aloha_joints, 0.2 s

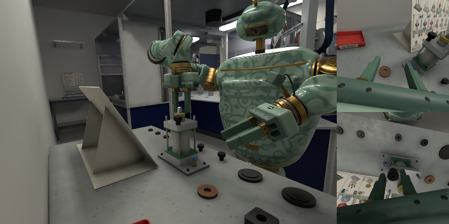R joints 132 31 -104 108 -97 101 -154, 462 -110 1023, 1 0 -100, -26 97 0, 32. L joints 70 59 -61 129 66 -47 -141, 532 111 985, 60 -67 -44, -74 -67 0, 57. Torso joints 235. Base. Camera 893 317 1125, -64 -74 -18, -75 66 -5
[1.229, 1.025, -1.056, 2.254, 1.160, -0.819, -2.469, 0.51, 2.311, 0.535, -1.820, 1.876, -1.700, 1.771, -2.686, 0.29, 0.235, 0.000, 0.000, 0.000]

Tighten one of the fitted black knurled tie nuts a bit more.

[1.229, 1.026, -1.056, 2.254, 1.159, -0.819, -2.469, 0.51, 2.294, 0.538, -1.825, 1.887, -1.711, 1.751, -2.671, 0.29, 0.235, 0.000, 0.000, 0.000]
